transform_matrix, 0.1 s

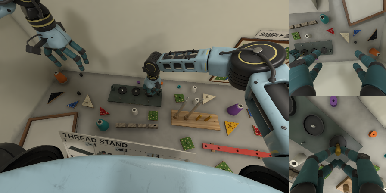R 493 -2 68, 3 0 -100, 60 -80 2, 6, tips 19 -11 130, 19 12 131, -19 4 130, -19 -6 130. L 434 317 313, 0 -1 -100, 13 99 0, 80, tips 18 48 131, 19 -48 131, -19 -49 131, -19 48 131. Base. Head 5 59. Camera 120 7 620, 51 4 -86, 9 -100 0
right matrix: 0.797 0.603 0.025 0.493 0.603 -0.798 -0.001 -0.002 0.019 0.016 -1.000 0.068; gripper: 0.006; thumb: 0.019 -0.011 0.130; index: 0.019 0.012 0.131; middle: -0.019 0.004 0.130; ring: -0.019 -0.006 0.130
left matrix: -0.992 0.127 0.003 0.434 0.127 0.992 -0.005 0.317 -0.004 -0.005 -1.000 0.313; gripper: 0.080; thumb: 0.018 0.048 0.131; index: 0.019 -0.048 0.131; middle: -0.019 -0.049 0.131; ring: -0.019 0.048 0.131
base: 0.000 0.000 0.000
head: 0.085 1.028

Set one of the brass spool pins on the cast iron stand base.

right matrix: 0.916 0.400 0.023 0.491 0.400 -0.916 -0.008 0.002 0.018 0.017 -1.000 0.066; gripper: 0.000; thumb: 0.019 0.013 0.118; index: 0.019 -0.027 0.102; middle: -0.019 -0.029 0.104; ring: -0.019 0.027 0.105
left matrix: -0.992 0.127 0.003 0.434 0.127 0.992 -0.005 0.317 -0.003 -0.005 -1.000 0.313; gripper: 0.081; middle: -0.019 -0.048 0.131
